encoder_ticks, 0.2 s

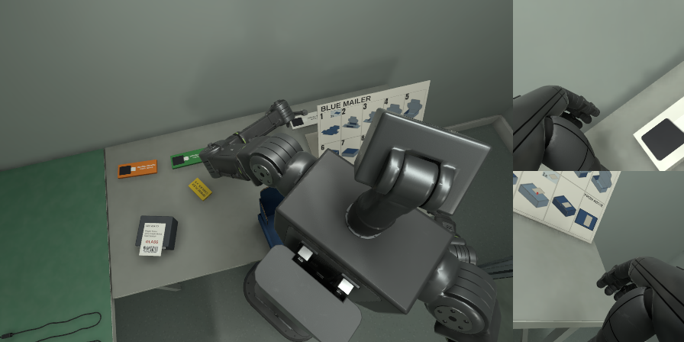R joints -20 45 -17 119 23 -36 18, 380 -212 909, 14 14 -98, 93 34 18, 76, tips 13 -5 105, 18 84 105, 4 84 105, -10 84 102, -23 83 88. L joints -12 42 -3 99 7 -59 75, 431 443 885, 14 -10 -98, -61 -79 -1, 80, tips 13 7 104, 18 -86 105, 3 -85 105, -11 -86 102, -23 -85 87. Torso joints 886. Base. Camera -165 43 1947, 29 28 -92, 65 -76 -3
1823,2557,1851,3405,2314,1639,2258,76,13,-5,105,18,84,105,4,84,105,-10,84,102,-23,83,88,1910,2527,2010,3175,2131,1378,2907,80,13,7,104,18,-86,105,3,-85,105,-11,-86,102,-23,-85,87,886,0,0,2048

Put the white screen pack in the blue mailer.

1823,2557,1851,3405,2315,1640,2258,76,13,-5,105,18,84,105,3,84,106,-10,83,102,-23,83,89,2037,2418,1936,3030,2012,1393,2941,79,13,7,105,18,-86,105,3,-85,105,-11,-86,102,-23,-85,88,886,0,0,2048
